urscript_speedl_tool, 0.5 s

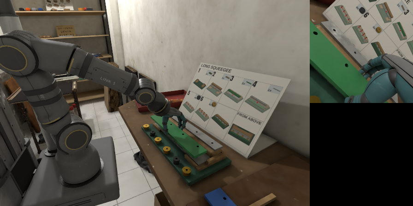R 55 349 531, 3 100 2, 88 -4 47, 46, tips 12 10 104, 17 68 105, 3 69 105. Base. Camera 1280, -2 40 91, 100 5 0

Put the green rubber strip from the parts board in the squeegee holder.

speedl(in_tool([0.001, -0.001, 0.048, 0.00, 0.00, 0.00]), a=5)
rq_move(156)
set_thumb([0.000, 0.000, 0.000])
set_index([0.000, 0.000, 0.000])
set_middle([0.000, 0.000, 0.000])
set_base([0.000, 0.000, 0.000])
